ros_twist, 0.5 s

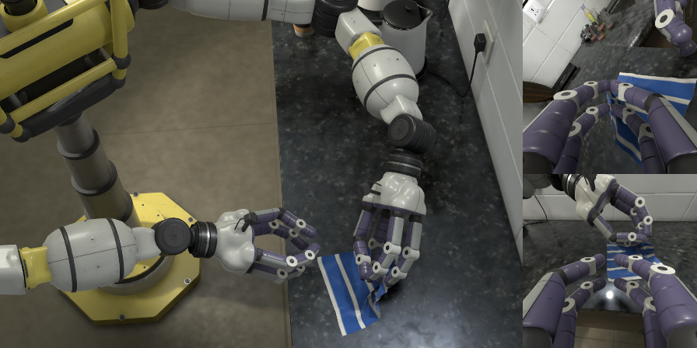R 819 249 947, 44 80 -41, 87 -49 -1, 17, tips 30 -21 235, 29 21 235, -29 21 235, -29 -21 234. L 982 336 948, 49 -72 -49, -78 -12 -61, 0, tips 29 10 236, 29 -9 236, -29 -11 236, -29 14 236. Camera 1476 -251 2420, -50 30 -81, 60 80 -7

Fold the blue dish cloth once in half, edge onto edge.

right_twist: {linear: {x: -0.005, y: 0.003, z: -0.001}, angular: {x: 0.00, y: -0.01, z: 0.01}}
right_gripper: {position: 0.017}
right_thumb: {thumb_x: 0.000, thumb_y: 0.000, thumb_z: 0.000}
right_index: {index_x: 0.000, index_y: 0.000, index_z: 0.000}
right_middle: {middle_x: 0.000, middle_y: 0.000, middle_z: 0.000}
right_ring: {ring_x: 0.000, ring_y: 0.000, ring_z: 0.000}
left_twist: {linear: {x: 0.001, y: 0.000, z: -0.002}, angular: {x: 0.00, y: 0.00, z: 0.00}}
left_gripper: {position: 0.000}
left_thumb: {thumb_x: 0.000, thumb_y: -0.015, thumb_z: -0.009}
left_index: {index_x: 0.000, index_y: 0.022, index_z: -0.014}
left_middle: {middle_x: 0.000, middle_y: 0.021, middle_z: -0.014}
left_ring: {ring_x: 0.000, ring_y: -0.022, ring_z: -0.014}
